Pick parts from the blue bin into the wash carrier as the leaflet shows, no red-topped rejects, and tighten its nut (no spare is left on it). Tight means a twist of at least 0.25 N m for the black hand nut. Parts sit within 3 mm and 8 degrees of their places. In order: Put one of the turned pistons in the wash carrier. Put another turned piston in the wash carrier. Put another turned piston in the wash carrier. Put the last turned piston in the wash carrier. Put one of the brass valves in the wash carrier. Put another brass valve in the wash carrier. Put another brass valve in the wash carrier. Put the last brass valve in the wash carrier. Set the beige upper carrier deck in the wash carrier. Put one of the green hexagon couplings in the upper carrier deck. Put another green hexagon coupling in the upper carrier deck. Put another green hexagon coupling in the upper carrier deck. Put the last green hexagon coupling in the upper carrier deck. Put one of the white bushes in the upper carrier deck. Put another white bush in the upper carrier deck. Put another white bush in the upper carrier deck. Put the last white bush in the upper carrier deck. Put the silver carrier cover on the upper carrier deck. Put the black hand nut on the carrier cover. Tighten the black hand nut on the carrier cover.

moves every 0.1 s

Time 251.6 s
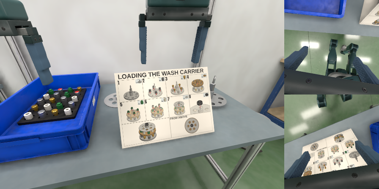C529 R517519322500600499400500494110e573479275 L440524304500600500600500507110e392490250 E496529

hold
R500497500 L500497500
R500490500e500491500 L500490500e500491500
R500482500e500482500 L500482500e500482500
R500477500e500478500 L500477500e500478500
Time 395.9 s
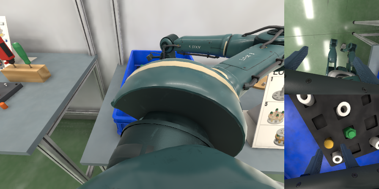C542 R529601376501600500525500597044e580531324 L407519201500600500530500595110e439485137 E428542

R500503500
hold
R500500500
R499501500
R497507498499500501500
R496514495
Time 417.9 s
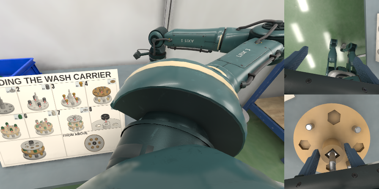C542 R517593371500600499497501600060e578528328 L407520201500600500530500595110e439485137 E428542

R501499500
R500492500
R500482500
R500469501e501500499
R500460504500501500500
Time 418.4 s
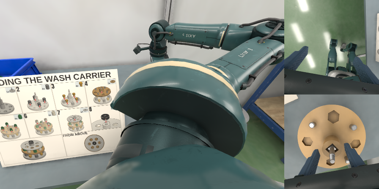C542 R517585371500600499497501600060e578528327 L407520201500600500530500595110e439485137 E428542

R497461512500505500500
R495469521500508500484
R492484533500512500500
R490500542500516500500
R489512546500518500500
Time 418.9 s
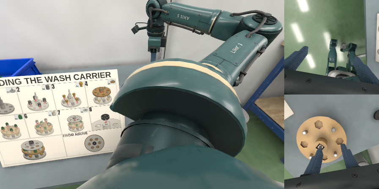C542 R513572385500600499515501599044e570526337 L407520201500600500530500595110e439486137 E428542

R489517544501517500500e475508526
R492515533501513500500
R495511522501508500500
R498506511501504499500
hold
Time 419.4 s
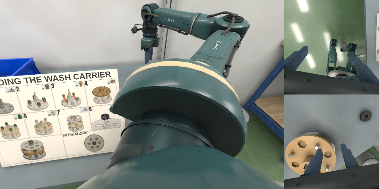C542 R510578400500600499535501594044e561528346 L407519201500600500530500595110e439485137 E428542

R500500500501500500500
hold
B501500500
B504501501
B509503503
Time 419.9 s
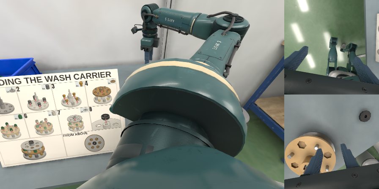C542 R509579400500600500535500594044e561528345 L407519201500600500530500595110e439485137 E428542

B516505506
B523507508
B530509510
B536511513
B541513515
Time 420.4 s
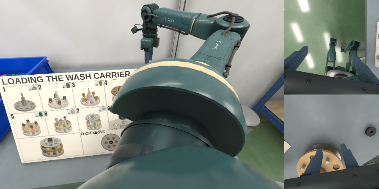C542 R509579400500600500535500594044e561528345 L407519201500600500530500595110e439485137 E428542

B546515516
B551516517
B555518519
B559519521
B562520522
